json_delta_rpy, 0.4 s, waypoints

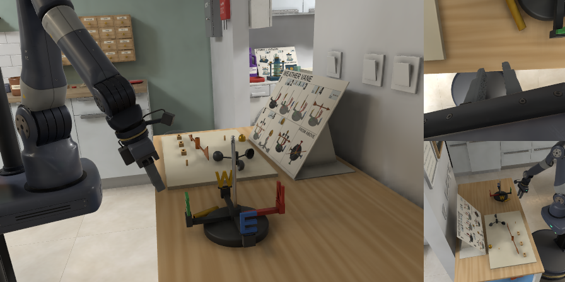R 287 -270 78, 30 -2 -95, -1 -100 2, 28. Base. Camera 133 -980 399, 37 88 -30, 91 -40 -5

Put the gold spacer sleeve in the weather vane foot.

{"arm": {"position": {"x": 61.2, "y": -62.3, "z": -30.9}, "rotation": {"roll": 0.9, "pitch": 17.2, "yaw": 11.9}}, "base": {"forward": 0.1, "left": 0.2, "turn_left": 0.0}}
